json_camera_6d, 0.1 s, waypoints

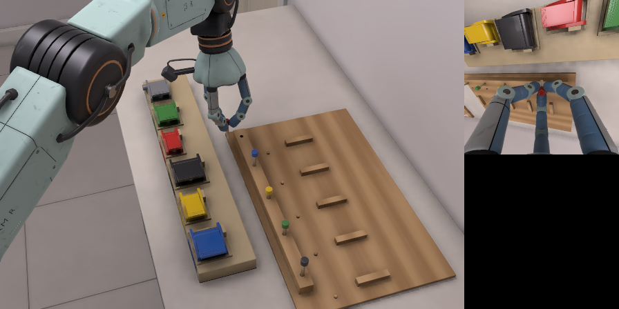R -12 -64 1011, 11 83 54, 37 -54 76, 8, tips 0 -12 146, 10 6 146, -11 6 146. Base. Camera 794, 0 -69 -73
{"arm": {"position": [-0.012, -0.064, 1.011], "rotation": [-0.923, -0.119, 0.366, 0.369, -0.542, 0.755], "gripper": 0.008, "thumb": [0.000, -0.012, 0.146], "index": [0.010, 0.006, 0.146], "middle": [-0.011, 0.006, 0.146]}, "base": [0.000, 0.000, 0.000]}

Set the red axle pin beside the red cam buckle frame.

{"arm": {"position": [-0.033, -0.053, 0.983], "rotation": [-0.946, 0.140, 0.293, 0.211, -0.423, 0.881], "gripper": 0.000, "thumb": [0.000, -0.004, 0.142], "index": [0.000, 0.001, 0.141], "middle": [-0.001, 0.001, 0.140]}, "base": [0.000, 0.001, 0.000]}
